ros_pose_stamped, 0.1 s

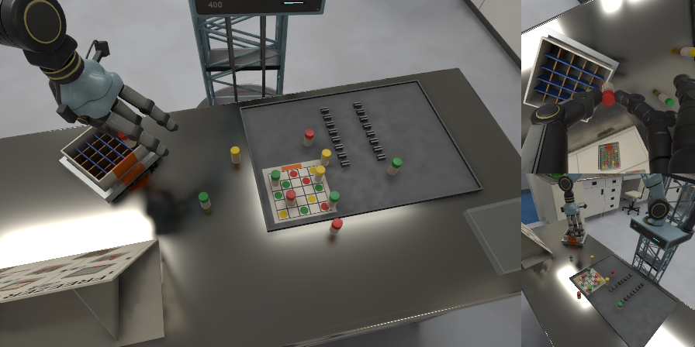R 570 -240 1010, -6 15 -99, 28 95 12, 14, tips 0 -20 175, 30 100 175, 0 17 177, -30 102 173. Camera 1022 30 1583, -51 2 -86, 4 100 0
pose: {position: {x: 0.5704, y: -0.2399, z: 1.0100}, orientation: {x: -0.141, y: -0.987, z: -0.068, w: 0.038}}
gripper: {position: 0.0137}
thumb: {thumb_x: 0.0000, thumb_y: -0.0197, thumb_z: 0.1747}
index: {index_x: 0.0303, index_y: 0.0996, index_z: 0.1745}
middle: {middle_x: 0.0000, middle_y: 0.0174, middle_z: 0.1774}
ring: {ring_x: -0.0303, ring_y: 0.1019, ring_z: 0.1731}

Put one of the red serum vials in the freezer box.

pose: {position: {x: 0.5856, y: -0.2849, z: 1.0109}, orientation: {x: -0.255, y: -0.961, z: -0.099, w: 0.042}}
gripper: {position: 0.0000}
thumb: {thumb_x: 0.0000, thumb_y: 0.0001, thumb_z: 0.1658}
index: {index_x: 0.0303, index_y: 0.0976, index_z: 0.1755}
middle: {middle_x: 0.0000, middle_y: -0.0147, middle_z: 0.1614}
ring: {ring_x: -0.0303, ring_y: 0.0975, ring_z: 0.1753}
